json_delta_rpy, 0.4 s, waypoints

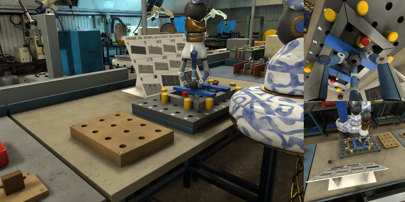R 293 -216 100, 0 0 -100, 77 -64 0, 32, tips 0 -25 146, 20 12 146, -21 11 146. Base. Camera 432 638 298, 2 -96 -29, -100 -1 -2

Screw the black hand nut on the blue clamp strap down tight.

{"arm": {"position": {"x": 0.0, "y": 0.0, "z": -0.2}, "rotation": {"roll": -0.1, "pitch": -0.4, "yaw": -46.9}, "grip": 0.12, "thumb": {"thumb_x": 0.0, "thumb_y": 18.9, "thumb_z": -8.4}, "index": {"index_x": -24.1, "index_y": -10.7, "index_z": -12.9}, "middle": {"middle_x": 23.0, "middle_y": -14.5, "middle_z": -13.1}}}
